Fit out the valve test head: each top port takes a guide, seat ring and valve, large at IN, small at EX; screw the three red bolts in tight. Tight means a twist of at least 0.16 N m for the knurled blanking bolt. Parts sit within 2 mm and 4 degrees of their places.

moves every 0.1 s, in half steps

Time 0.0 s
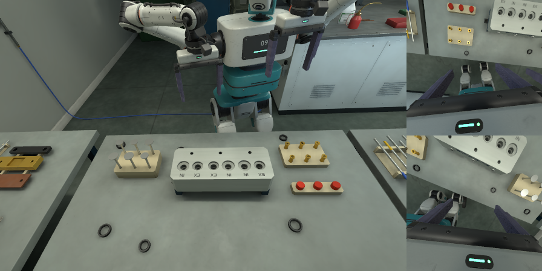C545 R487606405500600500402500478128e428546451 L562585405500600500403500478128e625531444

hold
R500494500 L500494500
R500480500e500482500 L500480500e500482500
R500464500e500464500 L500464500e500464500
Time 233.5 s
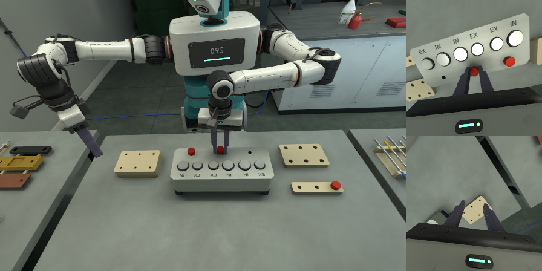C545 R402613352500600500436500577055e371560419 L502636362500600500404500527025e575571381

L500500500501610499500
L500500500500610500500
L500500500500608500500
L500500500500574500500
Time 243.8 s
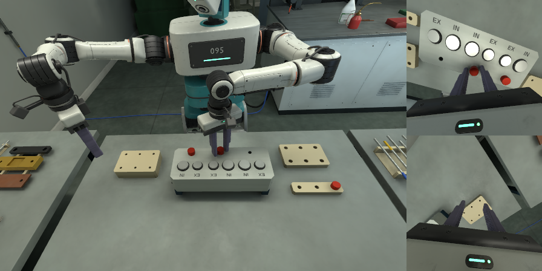C545 R402613352500600500436500577055e371560419 L502636362500600500414500449035e574570381

L500500500500392500500
L500500500500390500500
L500500500499390501500
L500500500499390501500
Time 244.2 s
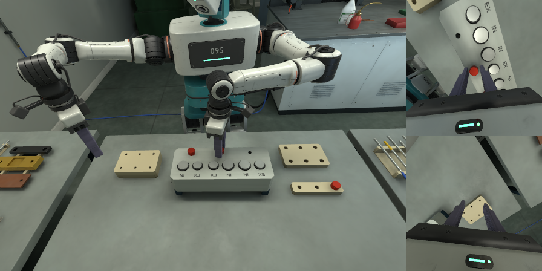C545 R402613352500600500436500577055e371560419 L502636362500600500479500402035e574569381

L500500500500390500500e501488501
L500500500501390501500
L500498500500390500500
L501500499500390500500
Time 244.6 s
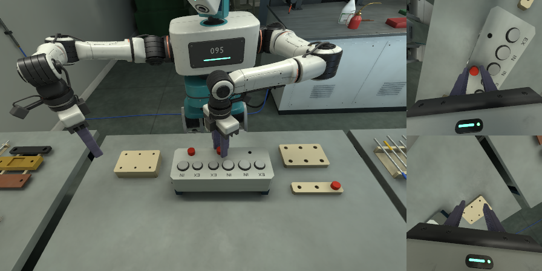C545 R402613352500600500436500577055e371559419 L502636362500600500559500419035e575567382

L500500500500390500500
L500500500500390500500
L499500501500390500500
L500500500500390500500
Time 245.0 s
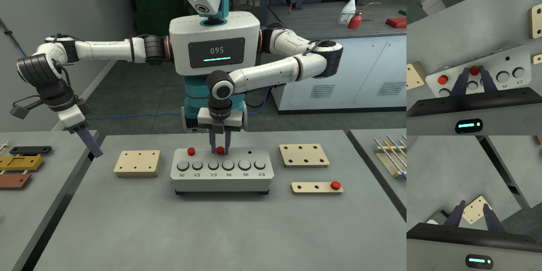C545 R402613352500600500436500577055e371559419 L502636362500600500599500489035e575565382

L500500500500392500500
L500500500500390500500e497482503
L500500500500390500500
L500500500500390500500
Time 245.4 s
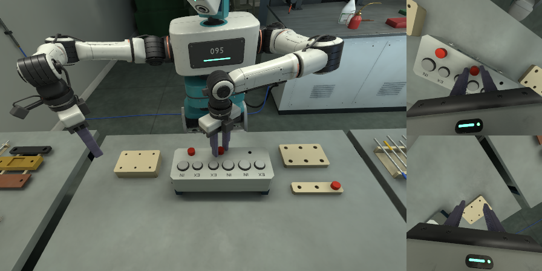C545 R402613352500600500436500577055e371560419 L502636362500600500581500558035e574562382

L500498500500390500500
L500500500500390500500
L500500500500408500500
L500500500500450500500
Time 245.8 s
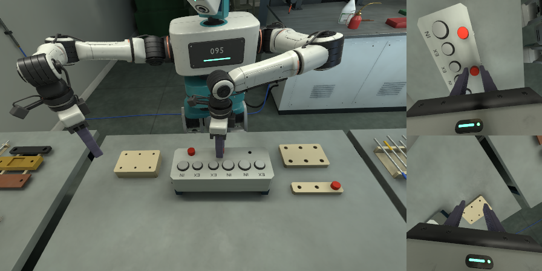C545 R402613352500600500436500577055e371560419 L502635362500600500513500599035e574560383

hold
hold
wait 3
L500502500
hold
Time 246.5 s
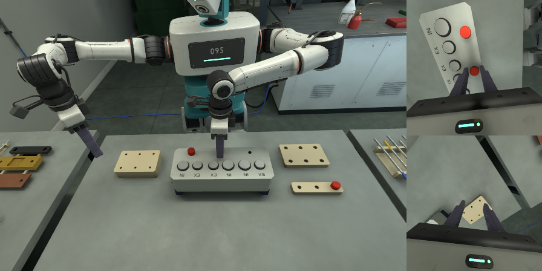C545 R402613352500600500436500577055e371560419 L502636362500600500511500599035e574560383

hold
hold
L500500500500500500465
hold
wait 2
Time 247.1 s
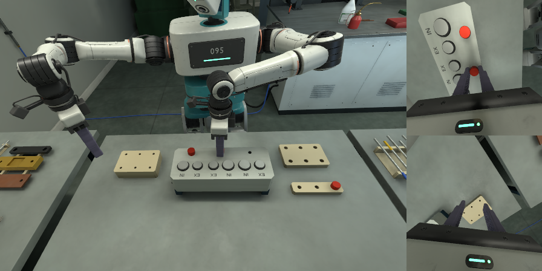C545 R402613352500600500436500577055e371560419 L502636362500600500511500599025e574560383

hold
hold
L500500500500518500500
L500500500500560500500
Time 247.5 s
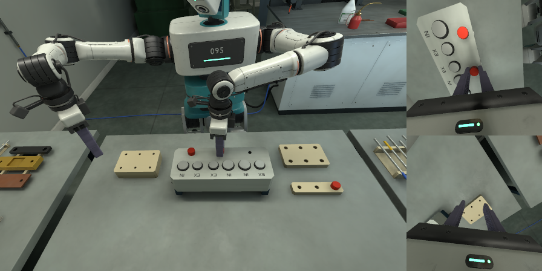C545 R402613352500600500436500577055e371560419 L502636362500600500522500598025e574560383

L500500500500594500500
L499500499500608500500
L499500499500610500500
L499500499500610500500
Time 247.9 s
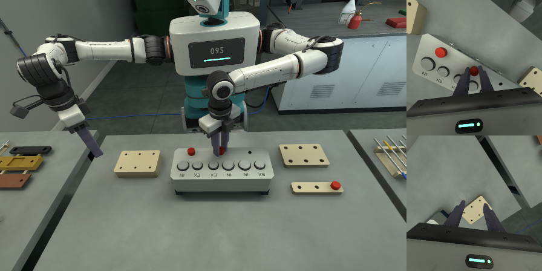C545 R402613352500600500436500577055e371560419 L502636362500600500586500551025e574563382

L499500499500610500500
L499500499500610500500
L499500499500610500500
L499500499500610500500
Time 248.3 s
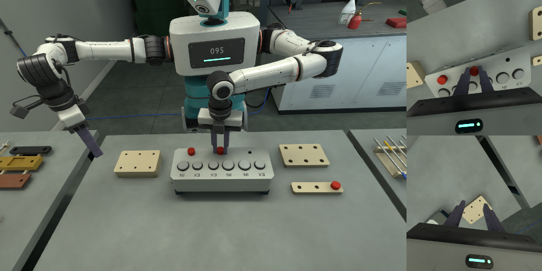C545 R402613352500600500436500577055e371560419 L502636362500600500598500481025e575565382

L499500499500610500500
L499500499500610500500
L499500499500610500500
L499500499500610500500
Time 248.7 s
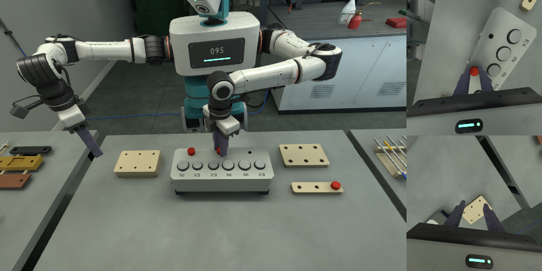C545 R402613352500600500436500577055e371560419 L502636362500600500543500410025e575568382

L499500499500610500500
L499500499500610500500
L499500499500610500500
L499500499500610500500
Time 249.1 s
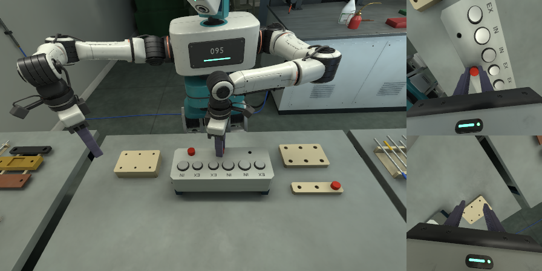C545 R402613352500600500436500577055e371560419 L502636362500600500462500407025e575569381

L499500499500610500500
L497500500500610500500
L497500500500610500500
L497500500500610500500
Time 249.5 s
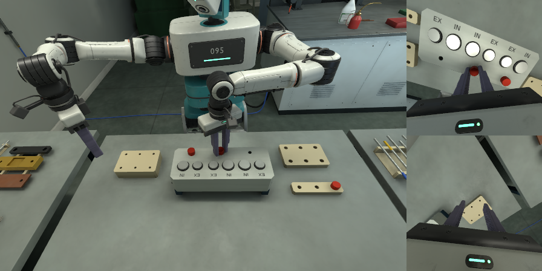C545 R402613352500600500436500577055e371560419 L502636362500600500406500466025e575571381

L499500499500610500500
L500500500500610500500
L500500500500610500500
L500498500500610500500
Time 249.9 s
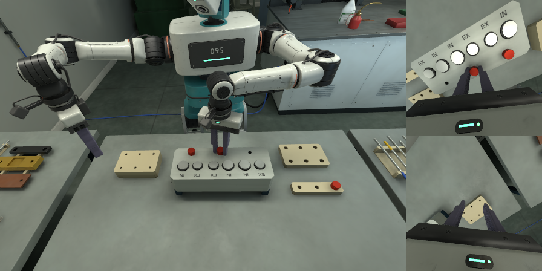C545 R402613352500600500436500577055e371560419 L502636362500600500411500546025e575572381

L500498500500610500500
L500498500500610500500e500496500
L500498500500592500500
L500498500500550500500
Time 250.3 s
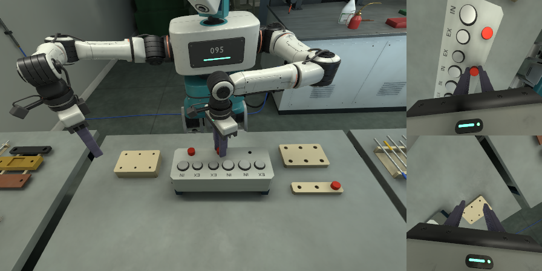C545 R402613352500600500436500577055e371559419 L502636362500600500464500593025e575572381

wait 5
L500496500
hold
hold
L500496500500500500510
hold
hold
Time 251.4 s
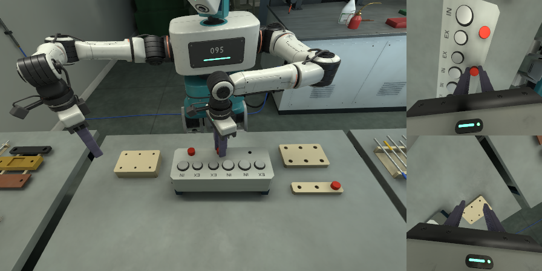C545 R402613352500600500436500577055e371559419 L502636362500600500466500594025e575572381

R500500500
hold
hold
L500502500500484500500
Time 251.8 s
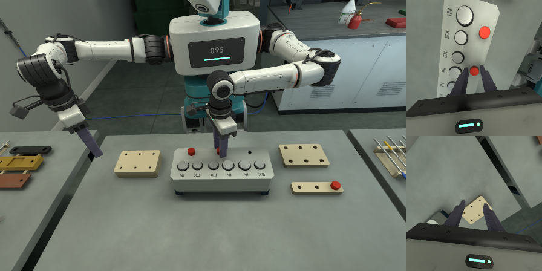C545 R402613352500600500436500577055e371559419 L502636362500600500464500593035e575572381

L500502500500444500500
L500500500500410500500
L500500500500396500500
L500500500500394500500
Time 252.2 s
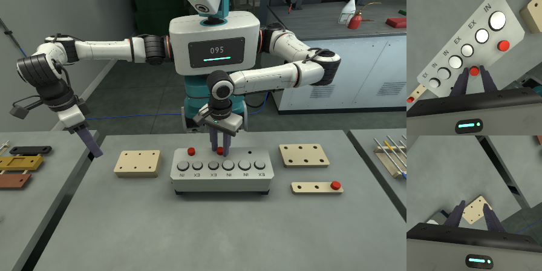C545 R402613352500600500436500577055e371559419 L502636362500600500414500551035e575571381

L500500500500396500500
L500500500500396500500
L500500500501394501500
L500500500501394501500
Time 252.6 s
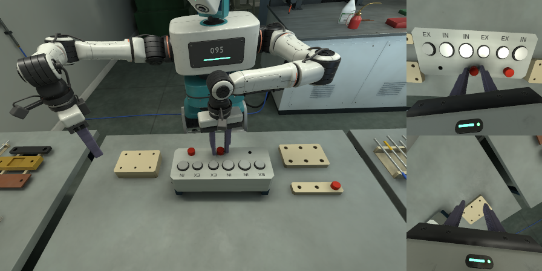C545 R402613352500600500436500577055e371559419 L502636362500600500403500474035e575571381

L500500500500396500500e501488501
L500500500500396500500
L500500500500396500500
L500500500500394500500
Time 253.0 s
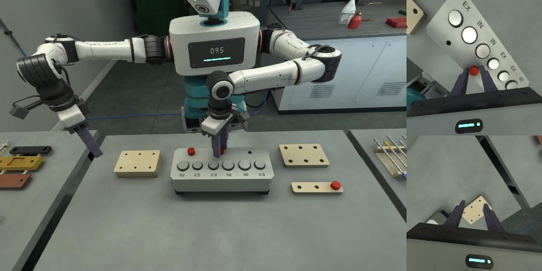C545 R402613352500600500436500577055e371559419 L502636362500600500450500413035e575569381

L500500500500394500500
L500500500500396500500
L500500500500396500500
L500500500500396500500
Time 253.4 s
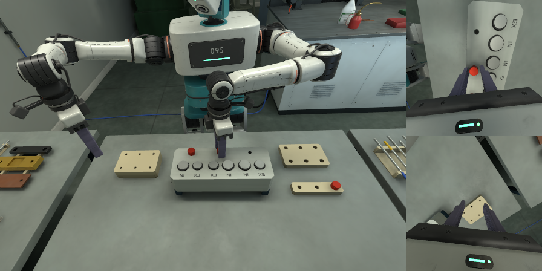C545 R402613352500600500436500577055e371559419 L502636362501600500527500404035e574568382

L500500500499396501500
L500500500499394501500
L500500500500394500500
L500498500500396500500
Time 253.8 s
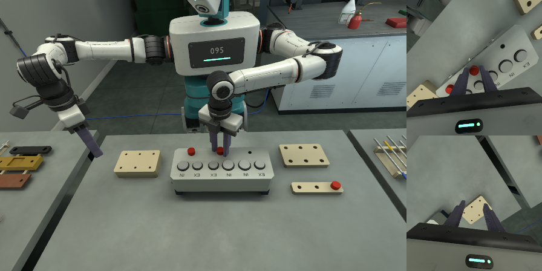C545 R402613352500600500436500577055e371559419 L502636362500600500588500452035e575567382

L500498500500396500500e503484503
L500500500500396500500
L500500500500394500500
L500500500500394500500
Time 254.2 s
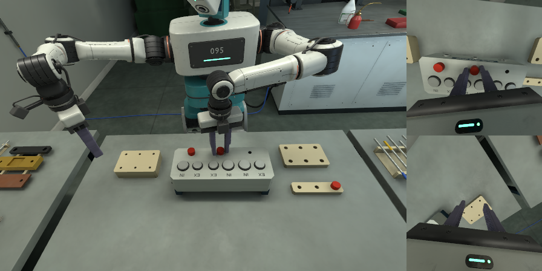C545 R402613352500600500436500577055e371560419 L502636362500600500596500529035e574564382

L500500500500396500500
L500500500500396500500
L500500500500396500500
L500500500500412500500
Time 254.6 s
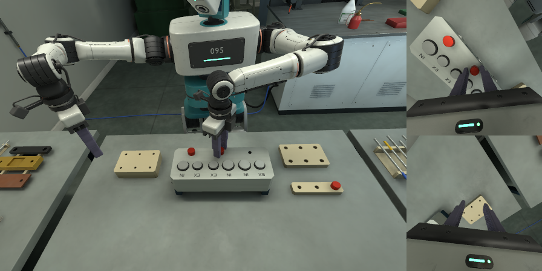C545 R402613352500600500436500577055e371560419 L502636362500600500548500588035e574562382

L500500500500452500500
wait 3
L500500500500500500500
L500500500500500500465
hold
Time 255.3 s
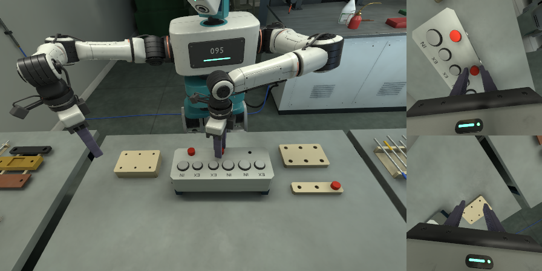C545 R402613352500600500436500577055e371560419 L502636362500600500536500593035e574561383

hold
hold
L499500499
hold
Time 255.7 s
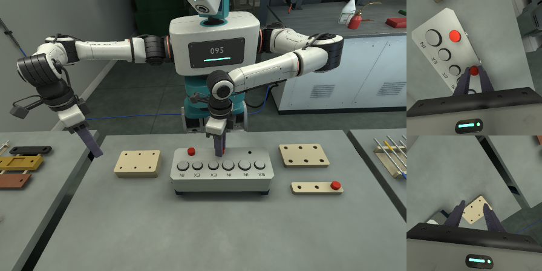C545 R402613352500600500436500577055e371560419 L502636362500600500536500593025e574561383

L499500499500516500500
L499500499500558500500
L499500499500594500500
L499500499500608500500
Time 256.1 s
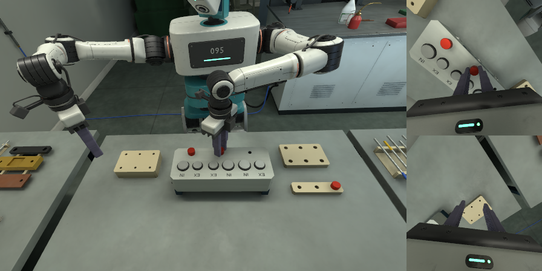C545 R402613352500600500436500577055e371560419 L502636362500600500569500573025e574562382

L499500499500610500500
L499500499500610500500
L499500499500610500500
L499500499500610500500
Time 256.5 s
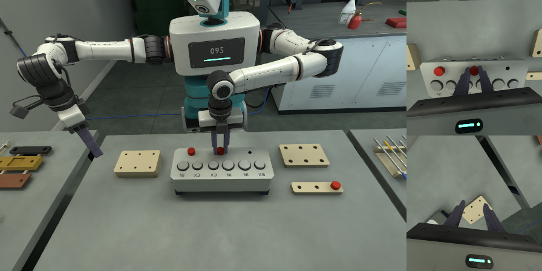C545 R402613352500600500436500577055e371560419 L502636362500600500600500498025e575565382

L499500499500608500500
L499500499500608500500
L499500499500608500500
L499500499500610500500
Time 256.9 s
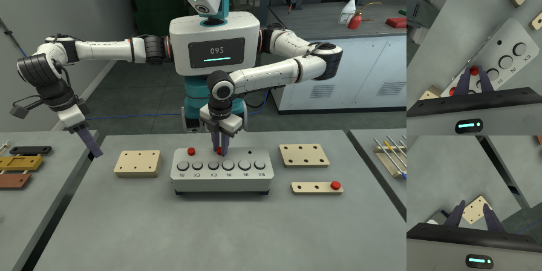C545 R402613352500600500436500577055e371560419 L502636362500600500567500426025e575567382

L499500499500610500500
L499500499500608500500
L499500499500608500500
L499500499500608500500
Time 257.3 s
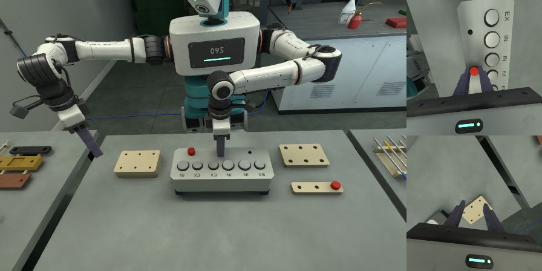C545 R402613352500600500436500577055e371560419 L502636362500600500491500400025e575569382

L499500499500610500500e500500500
L499500499500610500500
L499500499500608500500
L499500499500608500500
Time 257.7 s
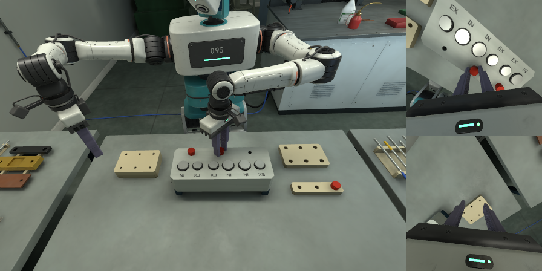C545 R402613352500600500436500577055e371559419 L502636362500600500420500439025e575570381

L499500499500610500500
L499500499500610500500
L499500499500608500500
L499500499500610500500
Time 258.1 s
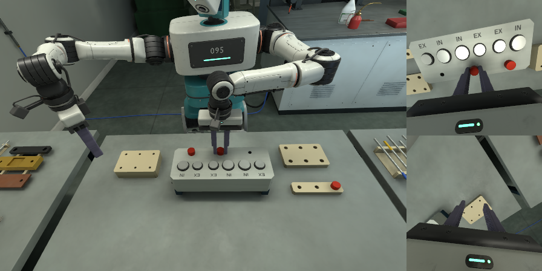C545 R402613352500600500436500577055e371559419 L502636362500600500401500516026e575571381

L500500500500612500500
L500500500500612500500
L500500500500596500500
L500500500500554500500
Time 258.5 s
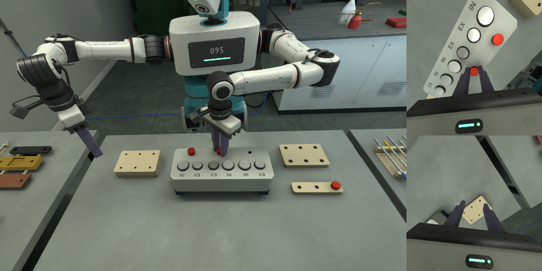C545 R402613352500600500436500577055e371559419 L502636362500600500440500580026e574572381

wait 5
L503502500
hold
hold
L503502500500502500517
hold
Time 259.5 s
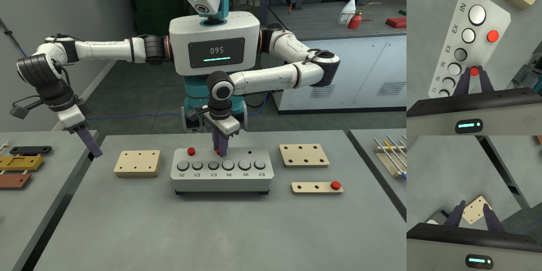C545 R402613352500600500436500577055e371559419 L502636362500600500447500585025e575572381

hold
L500502500
L499492501
L499470501500498500500
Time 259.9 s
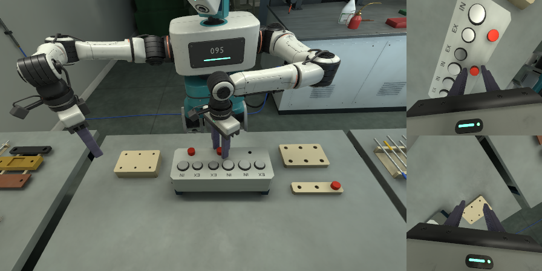C545 R402613352500600500436500577055e371559419 L502636362500600500447500585042e575572381

L510460496500492500500
L537470491500478500500
L562488485500468500500
L573498483500464500500
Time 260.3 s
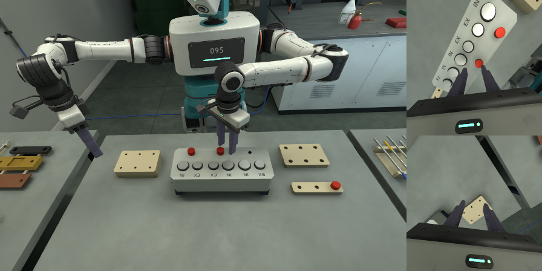C545 R402613352500600500436500577055e371559419 L510630360500600500435500576042e581569383

L575502482500462500500
L576502480501462499500
L576504480501464499500
L575506482500464500500
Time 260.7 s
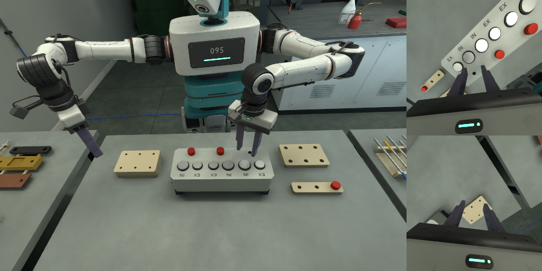C545 R402613352500600500436500577055e371559419 L526630356500600500416500555042e594570387

L575506482500462500500e550500526
L575506482501462499500e545494527
L575506482500464497500e542498527
L575506482499464499500
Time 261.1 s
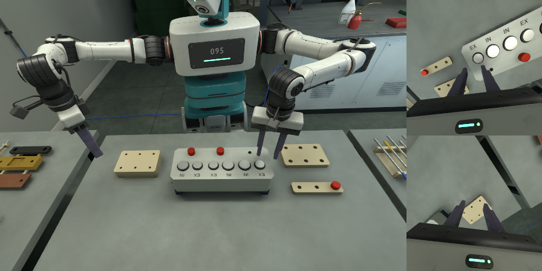C545 R402613352500600500436500577055e371560419 L541631352500600500405500532042e605570394

L575510482500462500500
L575516482500462500500
L572522481500464500500
L570524483500464500500
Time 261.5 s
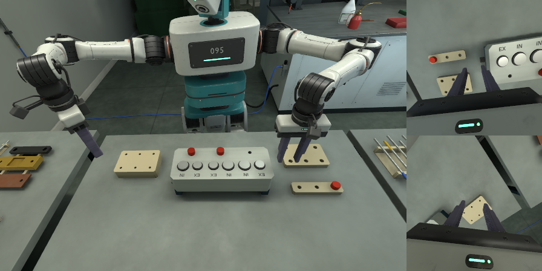C545 R402613352500600500436500577055e371559419 L559635348499600500400499501042e613572400

L570524483500464500500
L572524481499464499500
L572526481500462497500
L570526483501462499500
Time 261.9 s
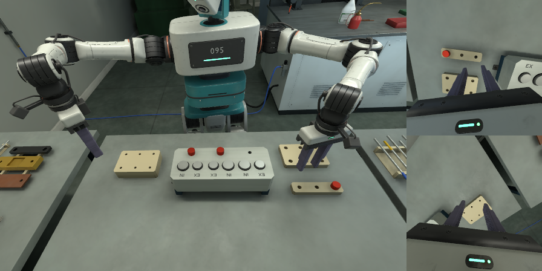C545 R402613352500600500436500577055e371559419 L575640344500600500404500473042e619575405

L570524483500464500500
L570524483499464499500
L572526481499462499500
L572526481500462500500
